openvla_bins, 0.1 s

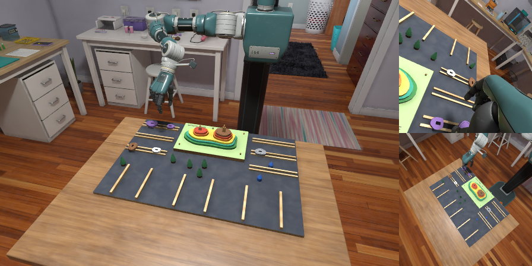R -141 -108 1040, 0 80 60, -47 53 -70, 34, tips 15 13 124, 15 80 125, 6 43 74, -10 40 66, -21 39 59. Camera 667, 0 -80 -60

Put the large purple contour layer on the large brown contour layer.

115 128 134 129 118 120 90 128 128 128 128 128 128 128 128 128 128 128 128 128 128 128
